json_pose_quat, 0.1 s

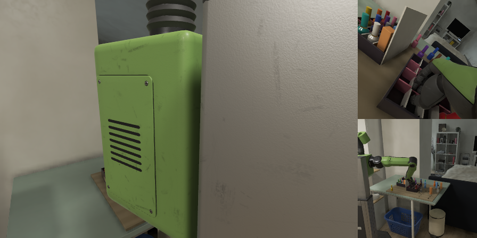R 403 -426 869, 8 -1 -100, 97 -21 8, 12, tips 15 33 125, 24 60 125, 6 60 125, -10 41 64. Base. Camera -127 218 1310, 59 -78 -22, -80 -60 0
{"arm": {"position": [0.403, -0.426, 0.869], "rotation": [0.027, 0.779, 0.626, 0.026], "gripper": 0.012, "thumb": [0.015, 0.033, 0.125], "index": [0.024, 0.060, 0.125], "middle": [0.006, 0.060, 0.125], "ring": [-0.010, 0.041, 0.064]}, "base": [0.000, 0.000, 0.000]}

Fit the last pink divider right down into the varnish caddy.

{"arm": {"position": [0.403, -0.426, 0.871], "rotation": [0.032, 0.779, 0.626, 0.022], "middle": [0.006, 0.061, 0.125], "ring": [-0.010, 0.040, 0.066]}}
